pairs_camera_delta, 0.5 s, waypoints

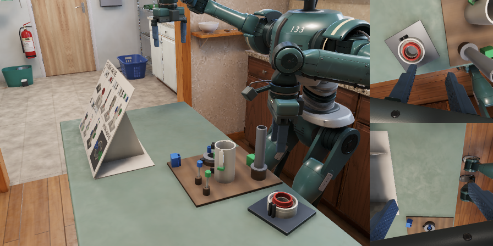R -55 -307 1225, 3 92 40, 81 -26 53, 110. L 229 46 798, 2 91 41, 5 -41 91, 46. Base. Camera 546, -3 -91 -40

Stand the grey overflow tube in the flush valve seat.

R: position x=+0 y=+0 z=+0 | L: position x=-20 y=-58 z=+82 rotation rx=-0.2 ry=+9.0 rz=+3.9 | base forward=+0 left=+0 turn_left=+0.0
